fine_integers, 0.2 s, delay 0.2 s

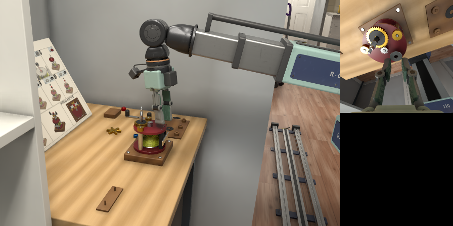R 648 -17 114, -15 8 -99, -50 -87 0, 23. Base. Camera 557 847 466, 8 -93 -36, -99 -10 4
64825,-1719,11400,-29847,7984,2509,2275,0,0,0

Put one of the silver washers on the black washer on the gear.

64857,-1816,10402,-29846,7983,2503,2086,1,8,-3
